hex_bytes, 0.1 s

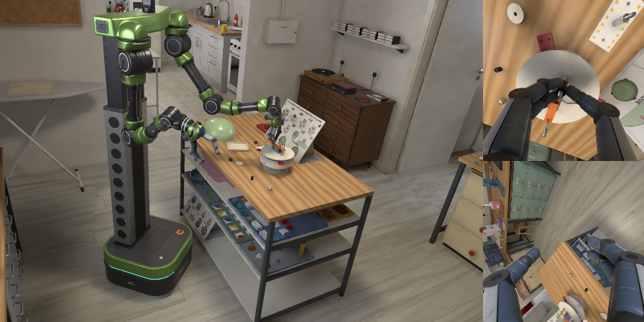R -75 768 1480, 56 78 -29, -75 62 22, 72, tips 0 -45 145, 12 44 147, -12 44 147. L 272 927 2059, -3 100 -5, 63 6 77, 5, tips 0 11 145, 12 -10 146, -12 -12 146. Base. Camera 1093, 4 47 88, 100 -9 0

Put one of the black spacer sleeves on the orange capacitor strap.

8008008008008008006C6800800800800800800800800800800800800800800800FFF800800800800800800800800800800800800
